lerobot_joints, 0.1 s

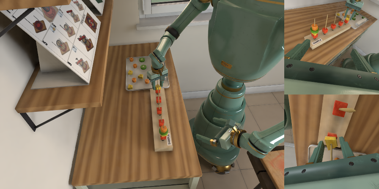R joints 18 33 -30 103 77 -121 -4, 389 -259 864, 0 0 -100, 98 -21 0, 41. L joints 32 33 -28 76 128 -89 -55, 486 162 972, 5 -89 -45, -100 -5 0, 110. Torso joints 430. Camera 986 400 1719, -41 -56 -72, -77 64 -6
{"right_j1.pos": 18.1, "right_j2.pos": 32.6, "right_j3.pos": -29.7, "right_j4.pos": 102.7, "right_j5.pos": 77.4, "right_j6.pos": -121.4, "right_j7.pos": -4.2, "right_grip.pos": 38, "left_j1.pos": 32.0, "left_j2.pos": 33.2, "left_j3.pos": -28.2, "left_j4.pos": 75.9, "left_j5.pos": 128.4, "left_j6.pos": -88.9, "left_j7.pos": -55.3, "left_grip.pos": 100, "t1.pos": 429.6}

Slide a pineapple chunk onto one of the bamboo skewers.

{"right_j1.pos": 17.9, "right_j2.pos": 32.4, "right_j3.pos": -29.2, "right_j4.pos": 102.9, "right_j5.pos": 77.6, "right_j6.pos": -121.9, "right_j7.pos": -4.1, "right_grip.pos": 37, "left_j1.pos": 32.0, "left_j2.pos": 33.1, "left_j3.pos": -28.2, "left_j4.pos": 75.8, "left_j5.pos": 128.4, "left_j6.pos": -88.9, "left_j7.pos": -55.4, "left_grip.pos": 100, "t1.pos": 429.8}
